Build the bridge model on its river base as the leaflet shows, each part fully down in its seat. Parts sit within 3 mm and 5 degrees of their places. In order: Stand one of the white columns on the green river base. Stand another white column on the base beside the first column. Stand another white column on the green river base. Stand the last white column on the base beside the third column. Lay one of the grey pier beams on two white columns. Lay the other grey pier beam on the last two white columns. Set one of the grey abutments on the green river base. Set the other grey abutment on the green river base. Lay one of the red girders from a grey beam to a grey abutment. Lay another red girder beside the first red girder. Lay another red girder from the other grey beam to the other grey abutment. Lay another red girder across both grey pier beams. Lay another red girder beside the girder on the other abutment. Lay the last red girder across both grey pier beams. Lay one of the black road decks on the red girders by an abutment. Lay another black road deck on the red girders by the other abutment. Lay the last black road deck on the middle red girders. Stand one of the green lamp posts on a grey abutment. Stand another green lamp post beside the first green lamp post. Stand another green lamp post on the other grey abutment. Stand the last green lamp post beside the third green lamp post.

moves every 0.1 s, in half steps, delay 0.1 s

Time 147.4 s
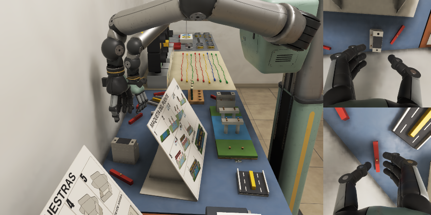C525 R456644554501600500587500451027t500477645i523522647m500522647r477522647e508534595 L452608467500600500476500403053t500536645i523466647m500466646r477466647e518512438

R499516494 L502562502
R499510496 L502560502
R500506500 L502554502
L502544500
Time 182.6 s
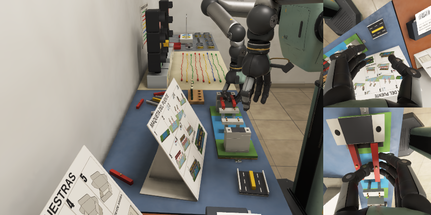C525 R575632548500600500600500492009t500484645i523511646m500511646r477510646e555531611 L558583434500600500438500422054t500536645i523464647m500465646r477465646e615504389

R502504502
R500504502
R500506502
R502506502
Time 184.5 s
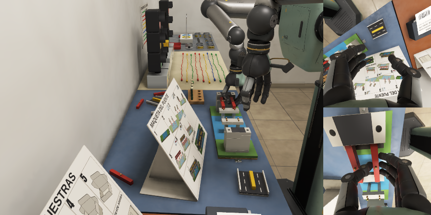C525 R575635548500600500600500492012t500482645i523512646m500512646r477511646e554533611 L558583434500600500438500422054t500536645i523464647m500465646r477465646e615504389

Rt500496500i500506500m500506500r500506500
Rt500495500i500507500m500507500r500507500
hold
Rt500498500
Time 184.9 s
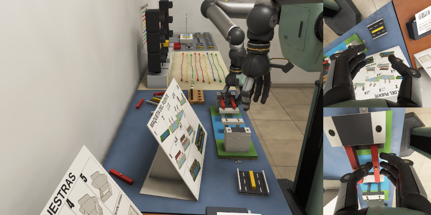C525 R575635548500600500600500492018t500479645i523516646m500516646r477516646e554533611 L558583434500600500438500422054t500536645i523464647m500465646r477465646e615504389

Rt500501500
Rr500501500
R502494502
R502482502
R502470502
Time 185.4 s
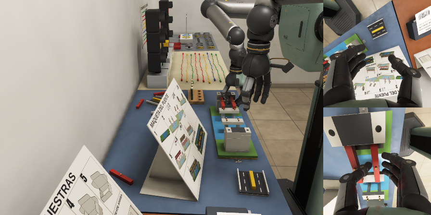C525 R575635548500600500600500492023t500478645i523519646m500519646r477519646e554533611 L558583434500600500438500422054t500536645i523464647m500465646r477465646e615504389

R502462502e505466503
R497464505
R490470514
R480472525
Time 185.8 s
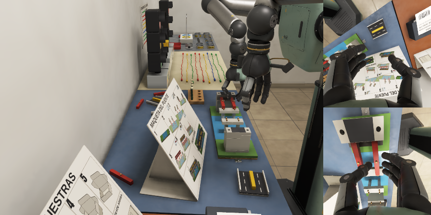C525 R575628548500600500600500492022t500479645i523519646m500519646r477519646e555527612 L558583434500600500438500422054t500536645i523464647m500465646r477465646e615504389

R467470536502500498500e524470547
R459476545e530458546
R455486550500498498500e532468550
R453494550499498496500e530488552
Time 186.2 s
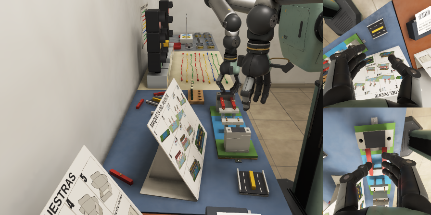C525 R568622555501600500600499492022t500479645i523519646m500519646r477519646e560520621 L558583434500600500438500422054t500536645i523464647m500465646r477465646e615504389

R451498550499498496500
R452498552499498496500
R452498552499498496500
R454500552501498496500
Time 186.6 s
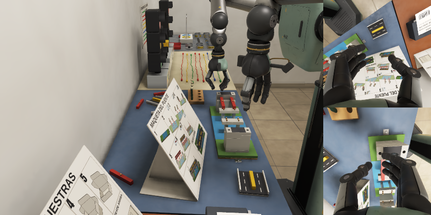C525 R557621566504600500600496494022t500479645i523519646m500519646r477519646e567519632 L558583434500600500438500422054t500536645i523464647m500465646r477465646e615503389

R453498550501498496500
R451498548
R450498552500498498500
R452498552499498496500e507496505
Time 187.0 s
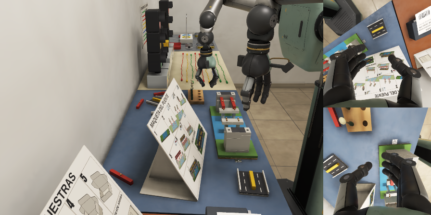C525 R546621577508600500600492495022t500479645i523519646m500519646r477519646e571520637 L558583434500600500438500422054t500536645i523464647m500465646r477465646e615503389

R451498550501498496500
R451500548501498496500
R451500548
R451498550500500498500
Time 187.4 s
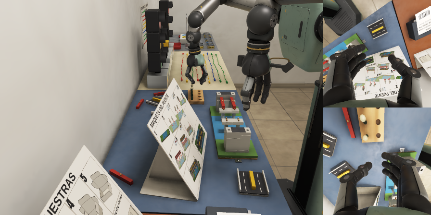C525 R534621588511599500599489497022t500479645i523519646m500519646r477519646e572519638 L558583434500600500438500422054t500536645i523464647m500465646r477465646e615504389

R451498548499498496500
R451498548499498496500
R453498548501498496500
R453498548
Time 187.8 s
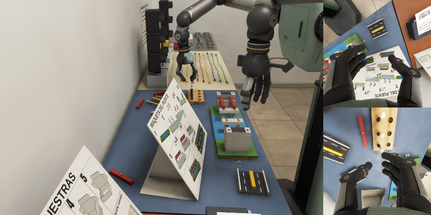C525 R523621599515599499599485498022t500479645i523519646m500519646r477519646e570520636 L558583434500600500438500422054t500536645i523464647m500465646r477465646e615504389

R453498550500498498500
R463508546500498498500
R478526538
R494542529502500500500
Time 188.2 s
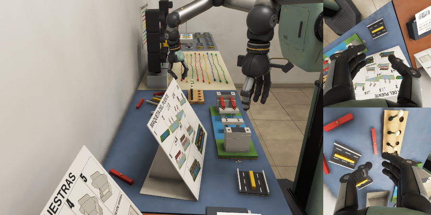C525 R513622609517598499598483499022t500479645i523519646m500519646r477519646e566521631 L558583434500600500438500422054t500536645i523464647m500465646r477465646e615504389

R506554523
R513562516500500500500
R514568510
R511562506
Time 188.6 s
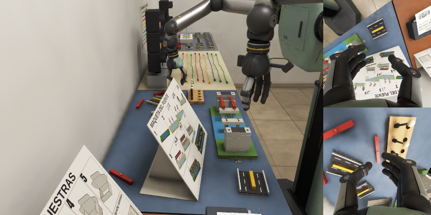C525 R513634615518598500598482499022t500479645i523519646m500519646r477519646e565528631 L558583434500600500438500422054t500536645i523464647m500465646r477465646e615504389

R512554502
R510540498
R508528499
R506516499
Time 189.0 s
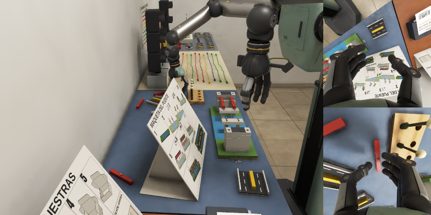C525 R515646615518598500598482499022t500479645i523519646m500519646r477519646e564535631 L558583434500600500438500422054t500536645i523464647m500465646r477465646e615504389

hold
hold
hold
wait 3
R504502497e498512498
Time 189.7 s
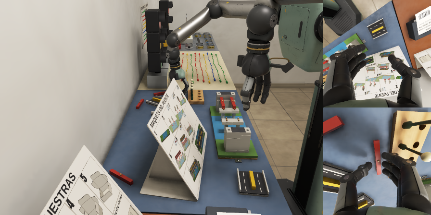C525 R515648615518598500598482499022t500479645i523519646m500519646r477519646e564536631 L558583434500600500438500422054t500536645i523464647m500465646r477465646e615504389

R506508497e498518500
R508514499e500522500
R508516499e500522500
R504516501
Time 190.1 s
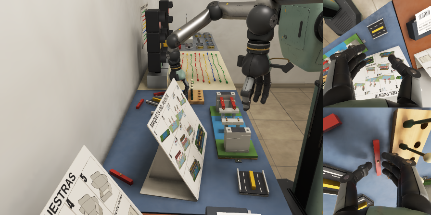C525 R516650615518598500598482499022t500479645i523519646m500519646r477519646e564539632 L558583434500600500438500422054t500536645i523464647m500465646r477465646e615504389

R504514499
R506512499
R504510499
R504506499
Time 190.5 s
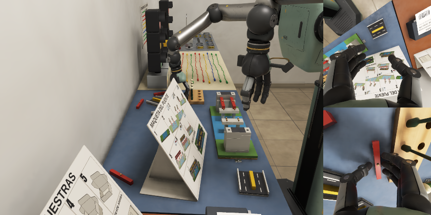C525 R516654615518598500598482499022t500479645i523519646m500519646r477519646e564542632 L558583434500600500438500422054t500536645i523464647m500465646r477465646e615504389

R504504499
hold
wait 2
Rt500499501
hold
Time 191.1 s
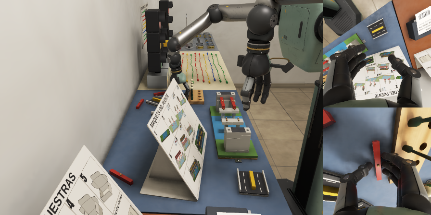C525 R516654615517598500598483499022t500480645i523519646m500519646r477519646e564542632 L558583434500600500438500422054t500536645i523464647m500465646r477465646e615504389

Rt500498501
hold
hold
R506506501
R506510501502498498500
Rt500497501
hold
Rt500496502
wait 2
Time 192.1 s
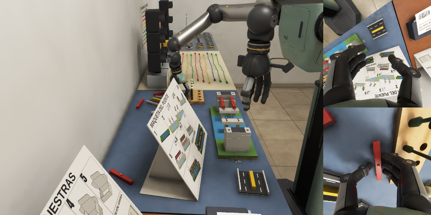C525 R516654615517599501599483500021t500480644i523519646m500519646r477519646e564542631 L558583434500600500438500422054t500536645i523464647m500465646r477465646e615504389

R504508501t500501501i500497500m500497500r500497500
R502506502t500503501i500496500m500496500r500495500
Rt500503500m500496500
Rt500503500i500496500m500495500r500495500
Rt500504500i500496500m500495500r500495500
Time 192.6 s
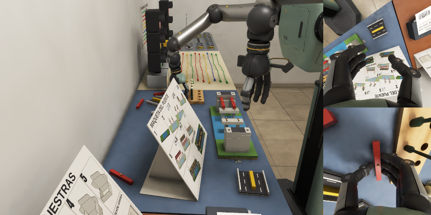C525 R515654615517598501598483500016t500483644i523516646m500516646r477516646e564542631 L558583434500600500438500422054t500536645i523464647m500465646r477465646e615504389

Rt500503501i500496500r500495500
Rt500498501i500496500m500499500r500495500
Rt500502499i500499499m500498499r500498499
Rt500508496i500496498m500495498r500496498
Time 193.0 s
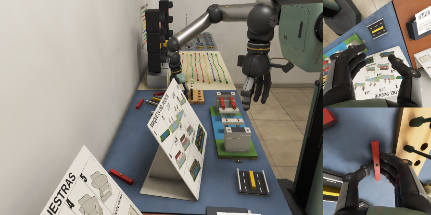C525 R516654614517598501598483500012t500484645i523513647m500513647r477512647e564542631 L558583434500600500438500422054t500536645i523464647m500465646r477465646e615504389

Rt500515494i500494497m500492497r500493497
Rt500516493i500493497m500492497r500492497
Rt500515494
Rm500492497r500492497
R506498501
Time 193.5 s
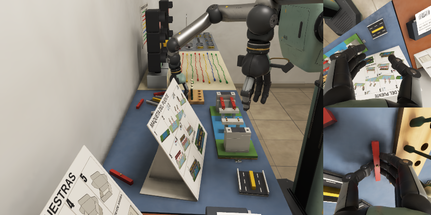C525 R516655614518598501598482500009t500486644i523513646m500512646r477512646e564542630 L558583434500600500438500422054t500536645i523464647m500465646r477465646e615504389

R507494503
R504486501
R502480500
R502476500
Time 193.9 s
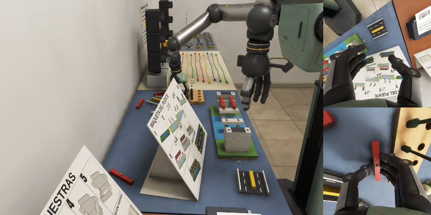C525 R516653615518598501598482500009t500486644i523513646m500512646r477512646e564542631 L558583434500600500438500422054t500536645i523464647m500465646r477465646e615504389

R502472500
R500468500
R494464501
R490452500
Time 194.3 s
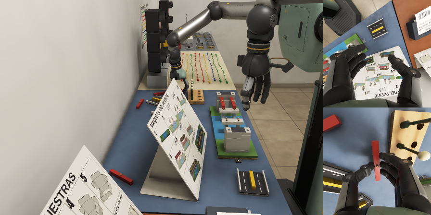C525 R516647615518598501598482500009t500486644i523513646m500512646r477512646e565538632 L558583434500600500438500422054t500536645i523464647m500465646r477465646e615504389

R488440500
R488434498
R489434498
R493440491
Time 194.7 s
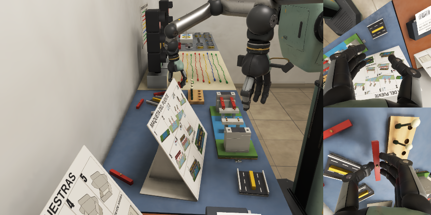C525 R513634614518598501598482500009t500486644i523513646m500512646r477512646e565532632 L558583434500600500438500422054t500536645i523464647m500465646r477465646e615504389

R499450482
R511466464e496468488
R518480449500502500500e498470490
R525488441e499484494
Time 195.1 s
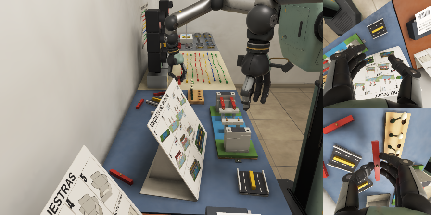C525 R513625608518598501598482500009t500486644i523513646m500512646r477512646e565525631 L558583434500600500438500422054t500536645i523464647m500465646r477465646e615503389

R529490441500502502500e499494496
R527486439498502502500
R527486439
R527488437500502500500e491482481
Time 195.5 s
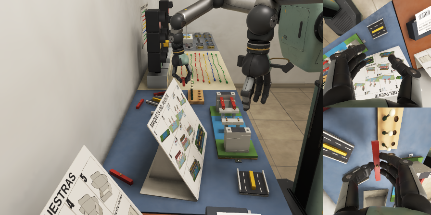C525 R519622595517599500599483498009t500486644i523513646m500512646r477512646e566523631 L558583434500600500438500422054t500536645i523464647m500465646r477465646e615504389

R527490437500502500500e490478475
R527490439500502500500e491486479
R527490441498502502500
R527488439498502502500
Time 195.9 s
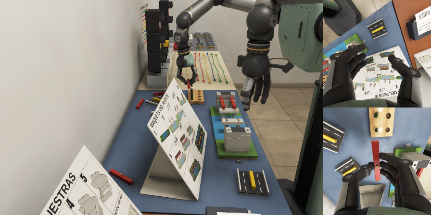C525 R524620581516599500599484496009t500486644i523513646m500512646r477512646e564519627 L558583434500600500438500422054t500536645i523464647m500465646r477465646e615504389

R529490439
R527490439500502500500
R527490437
R527490437498502500500e485488466
